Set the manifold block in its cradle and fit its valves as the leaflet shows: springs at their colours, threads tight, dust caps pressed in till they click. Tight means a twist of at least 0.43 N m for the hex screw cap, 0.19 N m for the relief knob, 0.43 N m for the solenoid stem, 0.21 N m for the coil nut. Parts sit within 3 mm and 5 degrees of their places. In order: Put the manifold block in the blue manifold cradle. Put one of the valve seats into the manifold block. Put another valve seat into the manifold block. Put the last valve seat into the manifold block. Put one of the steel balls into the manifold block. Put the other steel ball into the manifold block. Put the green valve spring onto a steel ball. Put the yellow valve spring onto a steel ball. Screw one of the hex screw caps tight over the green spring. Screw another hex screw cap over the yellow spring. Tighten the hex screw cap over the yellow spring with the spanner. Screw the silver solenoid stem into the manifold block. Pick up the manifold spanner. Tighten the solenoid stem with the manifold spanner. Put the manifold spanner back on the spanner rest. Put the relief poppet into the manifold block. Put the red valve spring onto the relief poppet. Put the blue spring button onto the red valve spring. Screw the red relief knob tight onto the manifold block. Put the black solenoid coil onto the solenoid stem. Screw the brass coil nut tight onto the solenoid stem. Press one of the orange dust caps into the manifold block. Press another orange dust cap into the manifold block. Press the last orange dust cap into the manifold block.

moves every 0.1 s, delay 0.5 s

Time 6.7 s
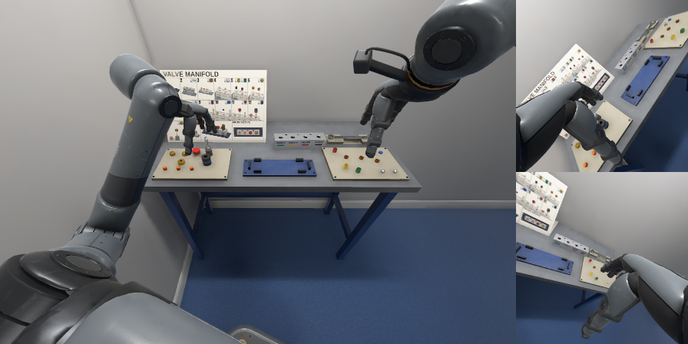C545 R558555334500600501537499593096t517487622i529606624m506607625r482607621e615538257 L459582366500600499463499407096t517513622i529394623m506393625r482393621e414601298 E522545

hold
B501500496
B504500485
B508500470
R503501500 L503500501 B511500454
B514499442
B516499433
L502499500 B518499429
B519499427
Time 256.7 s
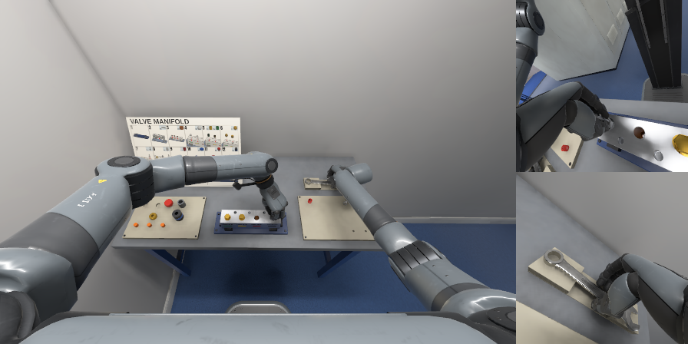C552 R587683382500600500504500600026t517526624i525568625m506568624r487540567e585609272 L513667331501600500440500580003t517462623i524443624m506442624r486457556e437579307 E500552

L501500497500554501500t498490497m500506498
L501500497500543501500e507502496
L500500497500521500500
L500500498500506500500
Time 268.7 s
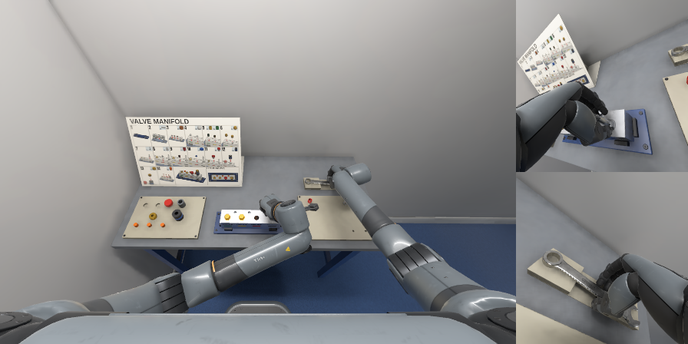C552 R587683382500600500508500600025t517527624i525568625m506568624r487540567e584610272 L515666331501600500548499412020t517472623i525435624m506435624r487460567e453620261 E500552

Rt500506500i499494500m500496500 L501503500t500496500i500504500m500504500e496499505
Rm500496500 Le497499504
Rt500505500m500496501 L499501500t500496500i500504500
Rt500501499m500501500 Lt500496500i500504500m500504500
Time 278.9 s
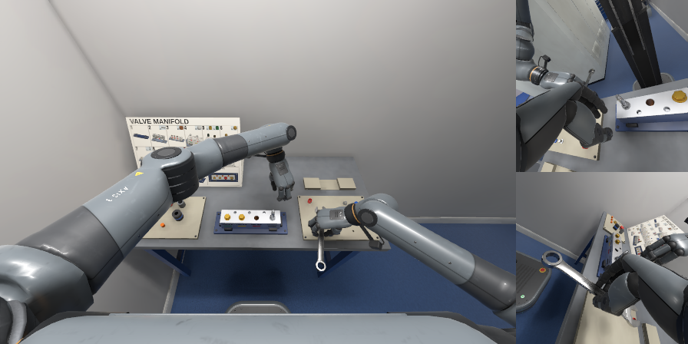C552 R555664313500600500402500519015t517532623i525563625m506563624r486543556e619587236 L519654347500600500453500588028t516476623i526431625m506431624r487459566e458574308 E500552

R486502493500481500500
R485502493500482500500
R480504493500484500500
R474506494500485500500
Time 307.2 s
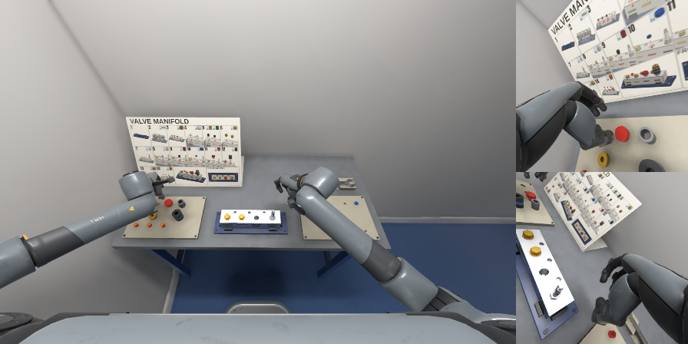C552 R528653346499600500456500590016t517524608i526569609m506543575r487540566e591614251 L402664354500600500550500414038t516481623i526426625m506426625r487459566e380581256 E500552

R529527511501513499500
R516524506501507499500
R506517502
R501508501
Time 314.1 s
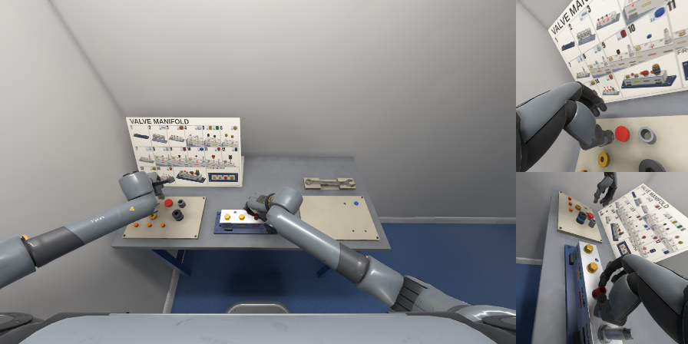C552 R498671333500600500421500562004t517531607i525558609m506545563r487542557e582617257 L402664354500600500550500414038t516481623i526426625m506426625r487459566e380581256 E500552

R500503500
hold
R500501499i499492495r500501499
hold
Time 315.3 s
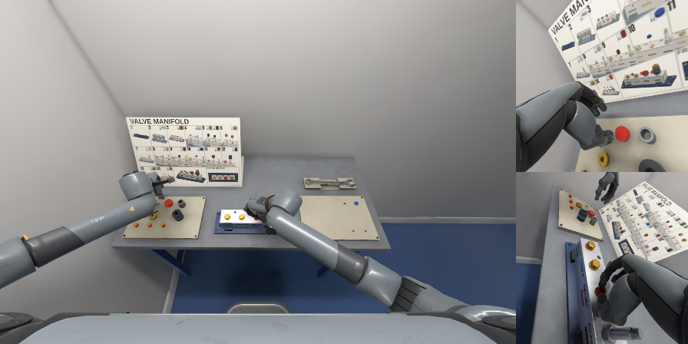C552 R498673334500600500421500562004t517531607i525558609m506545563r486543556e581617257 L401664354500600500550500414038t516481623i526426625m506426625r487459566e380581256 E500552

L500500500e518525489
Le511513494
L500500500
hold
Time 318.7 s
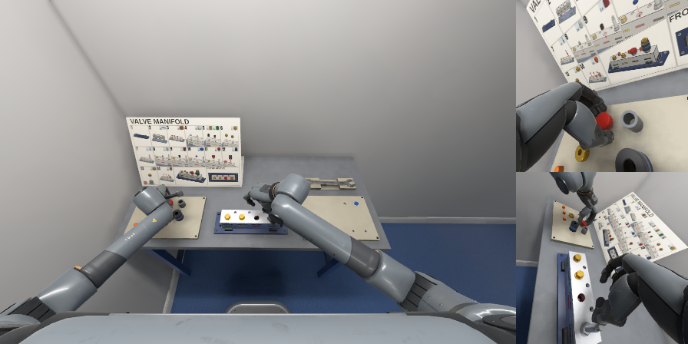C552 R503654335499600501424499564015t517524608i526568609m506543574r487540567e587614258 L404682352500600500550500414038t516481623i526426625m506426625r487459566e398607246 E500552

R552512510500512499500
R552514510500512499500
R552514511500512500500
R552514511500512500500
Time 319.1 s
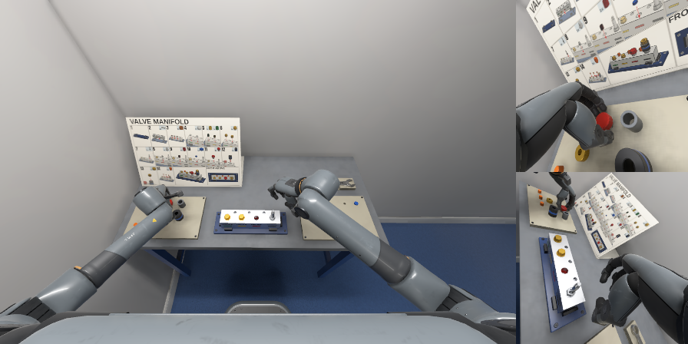C552 R525652339500600500436500577015t517524608i526568609m506543574r487540567e596611251 L404682352500600500550500414038t516481623i526426625m506426625r487459566e398607246 E500552

R552515510500512499500
R552515510501512499500
R552514510500512499500
R552514511500512500500
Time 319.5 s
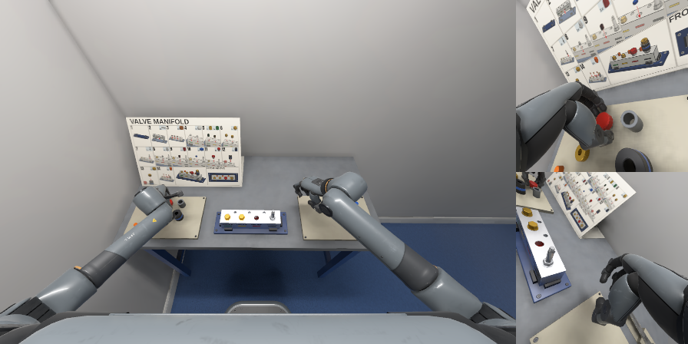C552 R545656343500600500449500586015t517524608i526568609m506543574r487540567e602608244 L404682352500600500550500414038t516481623i526426625m506426625r487459566e398607246 E500552

R551514511501512500500
R551514511501512499500
R550514511500512499500
R548514510500512500500
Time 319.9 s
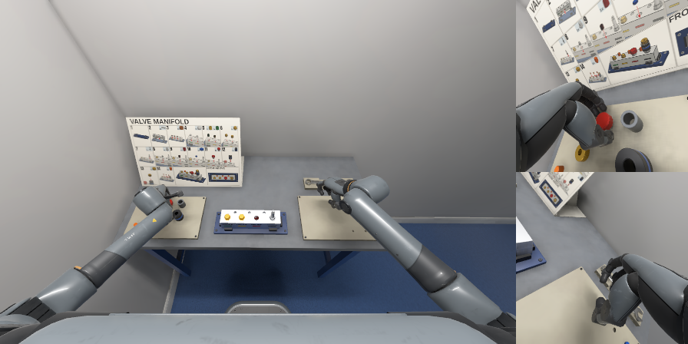C552 R570664348500600500468500595015t517524608i526568609m506543574r487540567e605605240 L404682352500600500550500414038t516481623i526426625m506426625r487459566e398607246 E500552

R540514508500509500500
R525517504500506499500
R511515502
R503509500
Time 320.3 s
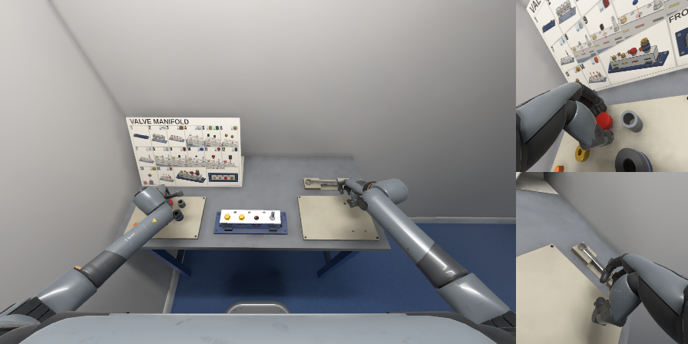C552 R592670353500600500485500599015t517524608i526568609m506543574r487540567e606604242 L404682352500600500550500414038t516481623i526426625m506426625r487459566e398607246 E500552

hold
hold
hold
hold
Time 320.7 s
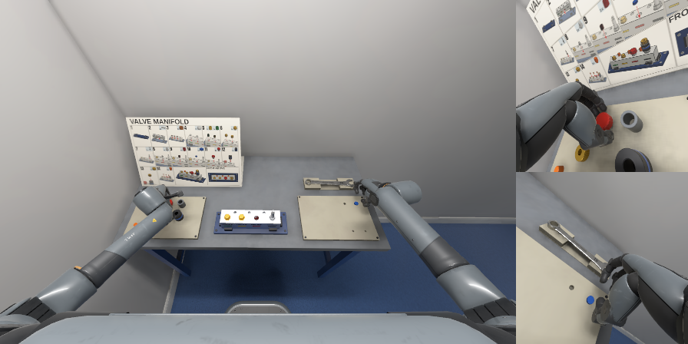C552 R609676357499600500499500600015t517524608i526568609m506543574r487540567e605604246 L404682352500600500550500414038t516481623i526426625m506426625r487459566e398607246 E500552

R499509499i500499500
R498517498t501503499i500496498m500500499r500500499
R499518498t501502500i500498500m500500501r500501500
R500515499i500498500m500501500r500501500
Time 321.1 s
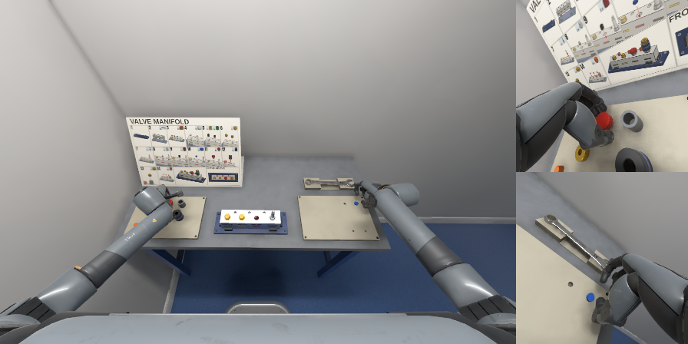C552 R610679357500600500499500600015t517524608i526568609m506543574r487540567e604605247 L404682352500600500550500414038t516481623i526426625m506426625r487459566e398607246 E500552

R500512500t500504499i500496499m500500498r500500498
R500510499t499500500i500499500m500501500r500499500
R500505500t499500500i500502500m500500501
Rt500499501
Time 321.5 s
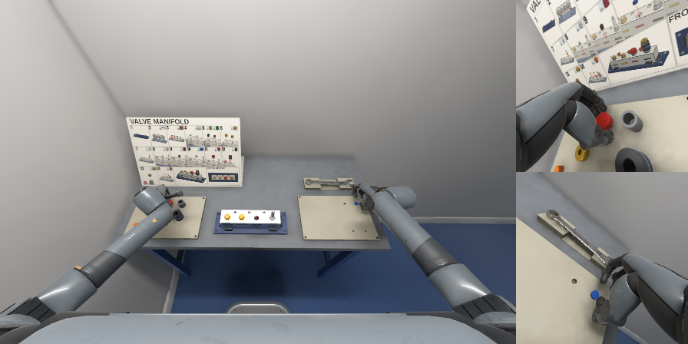C552 R610683356500600500499500600013t517525607i526566608m506543574r487540566e603606248 L404682352500600500550500414038t516481623i526426625m506426625r487459566e398607246 E500552

Ri500503501
R500501500t500499501
Ri500501501
hold
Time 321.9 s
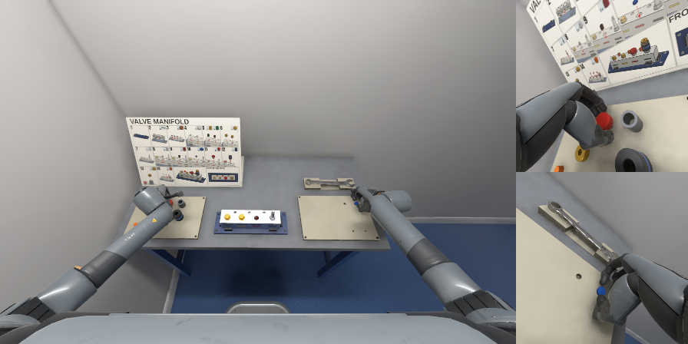C552 R610688356500600500499500600009t517528607i525563608m506544573r487540565e601607249 L404682352500600500550500414038t516481623i526426625m506426625r487459566e398607246 E500552

Ri500501501
R500500499t500498501
R500498499
Ri500501501
Rt501500500
Rt500501499i500499499
Ri500499499
Rt500503500i500496500
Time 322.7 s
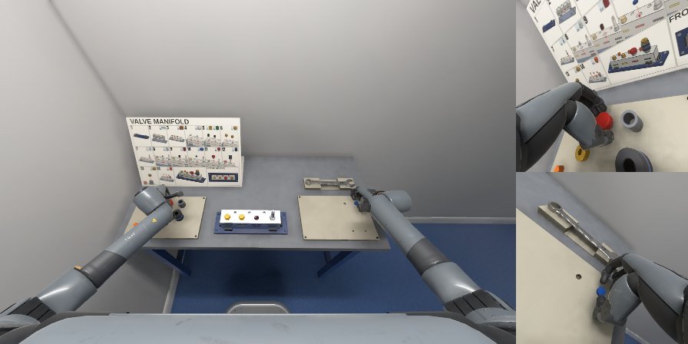C552 R610688357500600500499500600011t517527607i526566609m506544575r487540566e601607249 L404682352500600500550500414038t516481623i526426625m506426625r487459566e398607246 E500552

Rt500505500i500495500
Rt500504500i500495500
Ri500495500
Rt500501500i500495500
Rt500502500i500495500
R500500500t500500499i500498498
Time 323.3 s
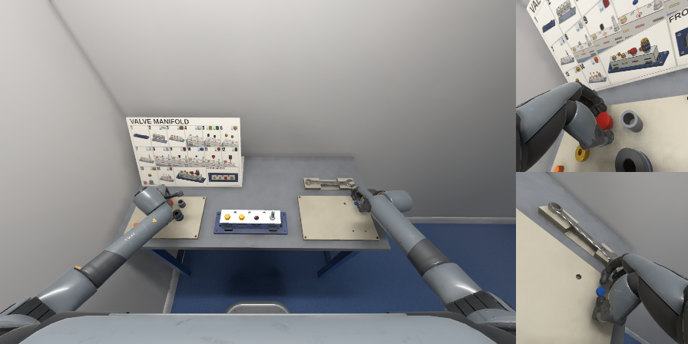C552 R610687356500600500499500600010t517528608i526564609m506544575r487540566e601607249 L404682352500600500550500414038t516481623i526426625m506426625r487459566e398607246 E500552

Rt501502498i500498497m500500498r500501498
Ri500498498m500500497
Rt501505499i500495499m500500497r500500497
Rm500500497r500500497
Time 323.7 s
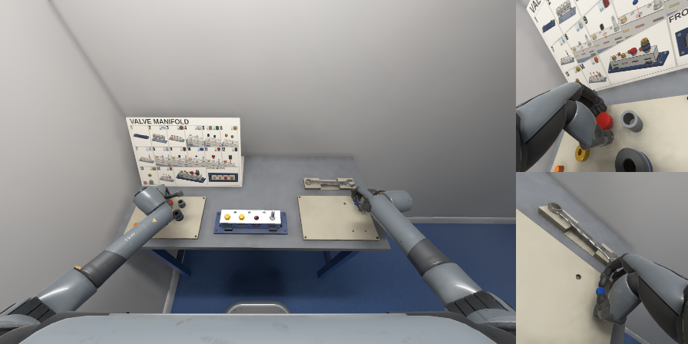C552 R610687356500600500499500600004t517531608i525559609m506544575r487540566e601607249 L404682352500600500550500414038t516481623i526426625m506426625r487459566e398607246 E500552

R500496500m500500497r500500497
R500493500t501506498m500500497r500500497
R500491500t501504498m500500497r500500497
R499490500m500500497
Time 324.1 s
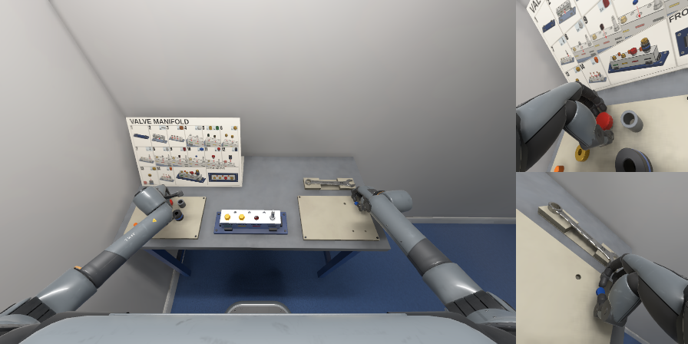C552 R610687356500600500499500600004t517531607i525558608m506544572r487541564e601607249 L404682352500600500550500414038t516481623i526426625m506426625r487459566e398607246 E500552

R498486499m500500497r500501498
R493480499500498500500
R478480496500495500500
R462482493500491500500
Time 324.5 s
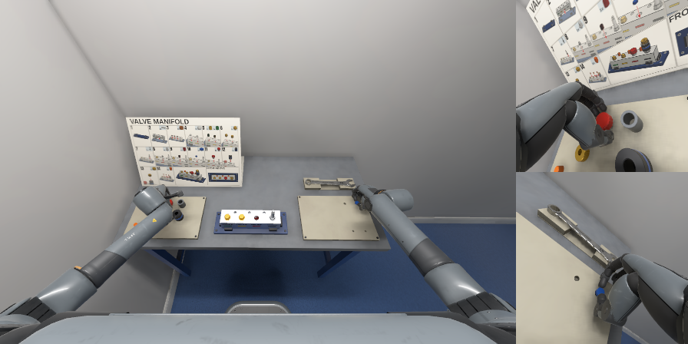C552 R610685356500600500499500600004t517531608i525558610m506544569r487541561e602607248 L404682352500600500550500414038t516481623i526426625m506426625r487459566e398607246 E500552

R453483490500489500500t501505498m500501499r500501499
R450483489500488500500t501506498i500495497
R449484490500488501500t501507497i499494496m500501499r500501499
R448484490499488501500t501508497i499493496m500500499
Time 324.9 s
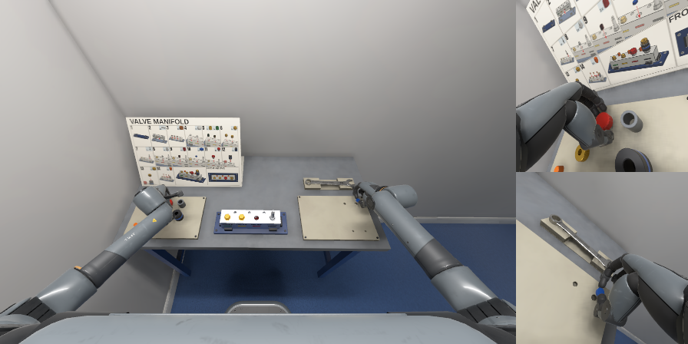C552 R608680356500600500498500600004t517530608i525557609m506544565r487541558e604606246 L404682352500600500550500414038t516481623i526426625m506426625r487459566e398607246 E500552

R449484490499488501500t502509496i499492495
R449484490500488501500t502508497i499493496
R448484490500488500500t502509496i499492495
R448484490500488500500t502506498i499495497r500500499
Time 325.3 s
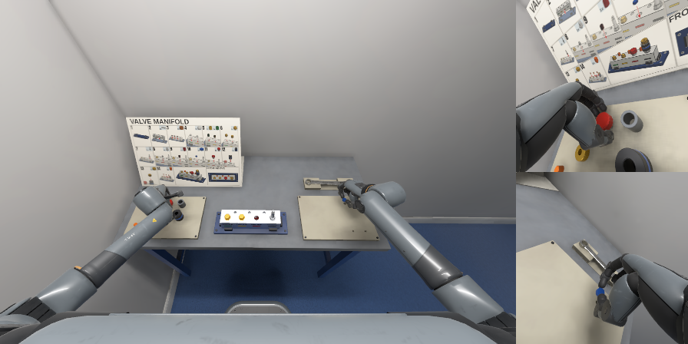C552 R587671352501600501481500598004t517531608i525557609m506545564r486542557e604606241 L404682352500600500550500414038t516481623i526426625m506426625r487459566e398607246 E500552

R449484490500488501500t502505498
R449484490499488501500i499496498
R449484489499488500500
R448486489500488500500r500500501
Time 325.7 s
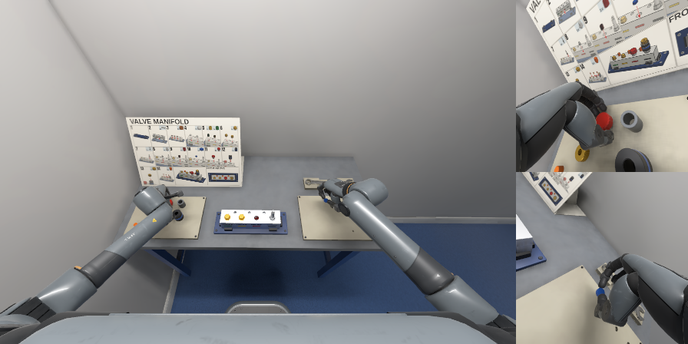C552 R565664347500600501464500593004t516531608i525557609m506545564r486543557e603606240 L404682352500600500550500414038t516481623i526426625m506426625r487459566e398607246 E500552

R448489490500488501500
R447493490500488501500
R446497489500488500500
R447500489499488500500m500500501
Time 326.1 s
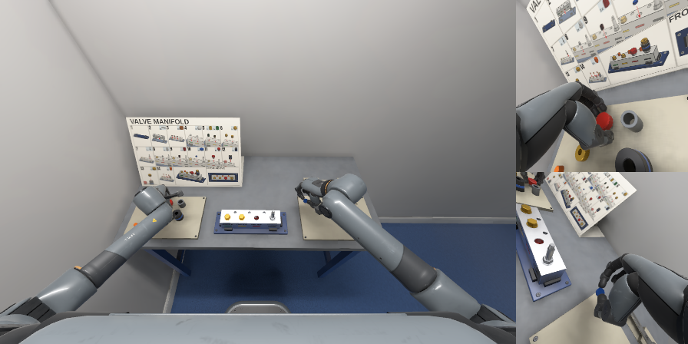C552 R542657343500600500448500585004t516531608i525557609m506545564r486543556e601608244 L404682352500600500550500414038t516481623i526426625m506426625r487459566e398607246 E500552

R451501490499488501500
R457503491500489501500t502505498i500495497
R473510494500493500500
R488516497i500496497m500500499
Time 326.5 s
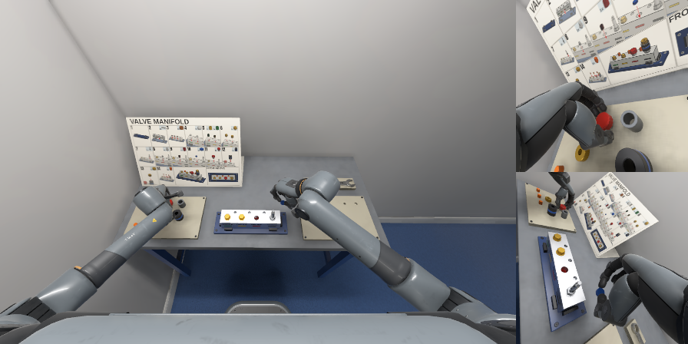C552 R519653338500600500433500575004t517531608i525557609m506545564r486543557e595612251 L404682352500600500550500414038t516481623i526426625m506426625r487459566e398607246 E500552

R497518498
R500517499i500496498
R501516500
R500515500m500500501
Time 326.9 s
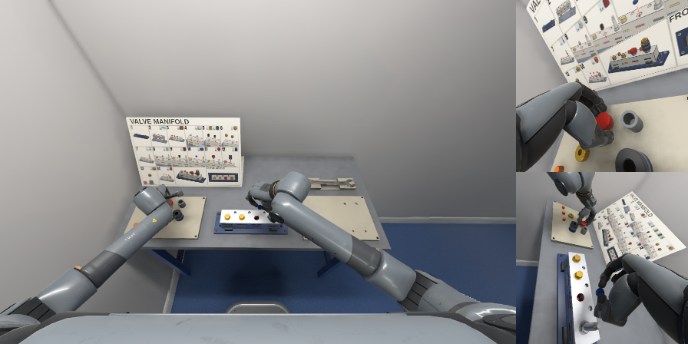C552 R501654334500600500423500564004t517531608i525557609m506545564r486543557e586614259 L404682352500600500550500414038t516481623i526426625m506426625r487459566e398607246 E500552

R500516500
R500515500
R501513499
R501511499
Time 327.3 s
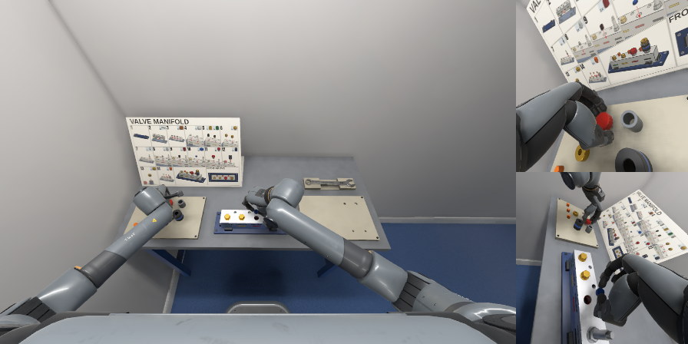C552 R498661333500600500421501562004t517531608i525558609m506545564r486543557e583616259 L404682352500600500550500414038t516481623i526426625m506426625r487459566e398607246 E500552

R501508500
R500504501
R500502500
R500501500
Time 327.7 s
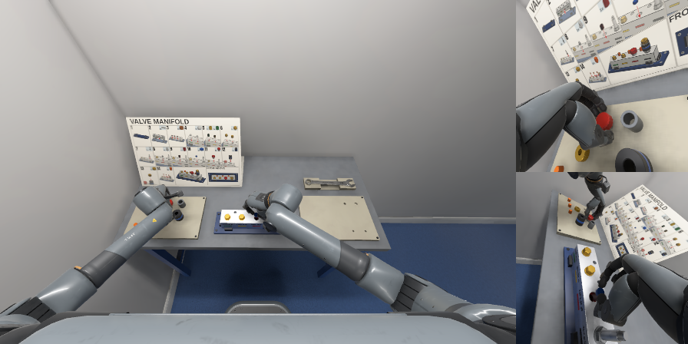C552 R498668333500600499421501562004t517531608i525558609m506545564r486543557e582616258 L404682352500600500550500414038t516481623i526426625m506426625r487459566e398607246 E500552

hold
R500500500
hold
hold
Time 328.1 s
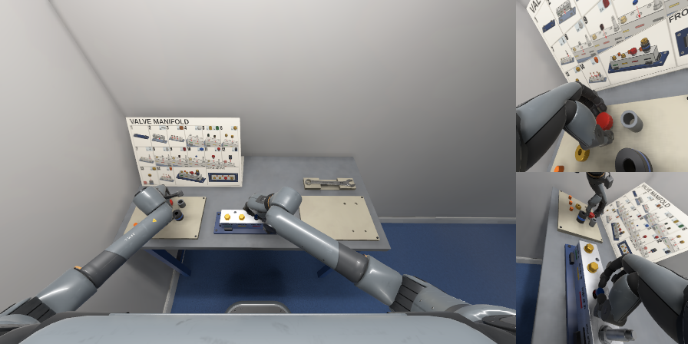C552 R498671333500600500421500562004t517531608i525558609m506545564r486543557e582617257 L404682352500600500550500414038t516481623i526426625m506426625r487459566e398607246 E500552

hold
R500501500
R500502500
R500503500
R500503500
R500504500
R500504500
hold
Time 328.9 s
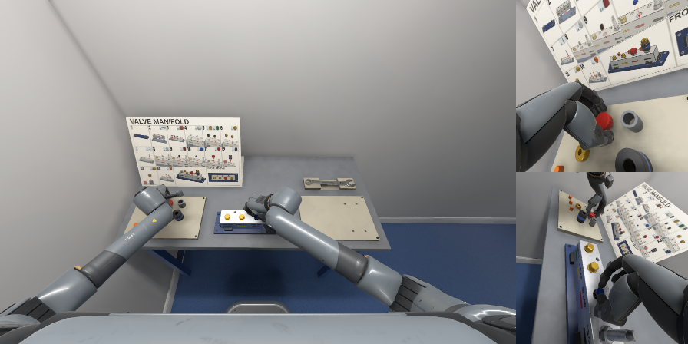C552 R498672333500600500421500562004t517531608i525558609m506545564r486543557e581617257 L404682352500600500550500414038t516481623i526426625m506426625r487459566e398607246 E500552

hold
hold
hold
hold
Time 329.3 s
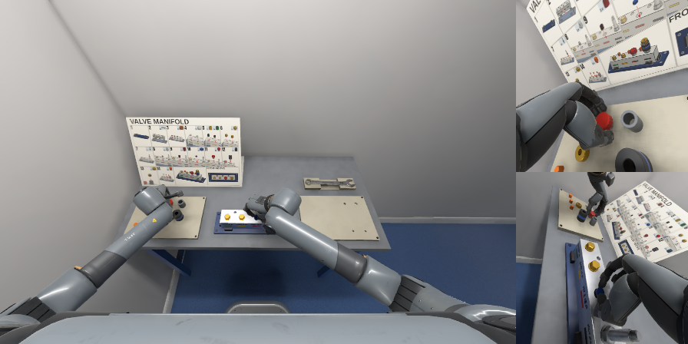C552 R498673334500600500421500562004t517531608i525558609m506545564r486543557e581617257 L404682352500600500550500414038t516481623i526426625m506426625r487459566e398607246 E500552

hold
hold
R501498500
R501495500
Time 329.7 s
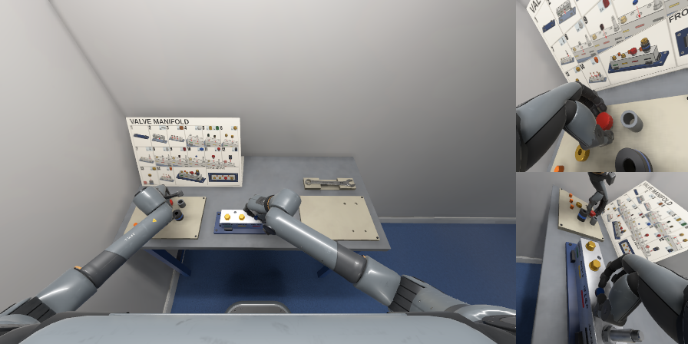C552 R498674334500600500421500562004t517531608i525558609m506545564r486543557e581617257 L404682352500600500550500414038t516481623i526426625m506426625r487459566e398607246 E500552

hold
hold
R500501500
R500502500
R500503500
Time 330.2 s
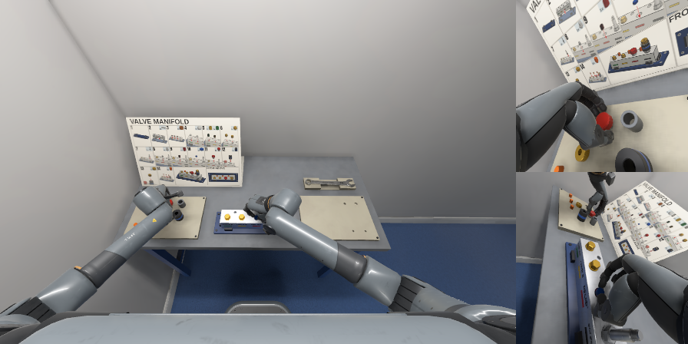C552 R498673333500600500421500562004t517531608i525558609m506545564r486543557e581617257 L404682352500600500550500414038t516481623i526426625m506426625r487459566e398607246 E500552

R500503500
R500502500
hold
hold
